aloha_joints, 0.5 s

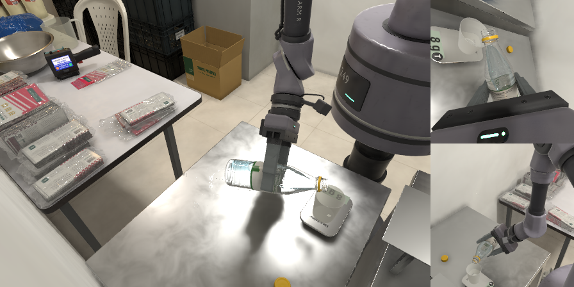R joints -13 60 125 114 56 -95, 420 245 85, 28 66 -70, 49 53 69, 60. Torso joints 305. Camera 549 601 575, -3 -71 -70, -99 10 -6
[-0.229, 1.046, 2.175, 1.996, 0.979, -1.665, 0.55, 0.305]

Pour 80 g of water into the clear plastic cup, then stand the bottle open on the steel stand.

[-0.245, 1.024, 2.209, 2.068, 0.988, -1.752, 0.47, 0.305]
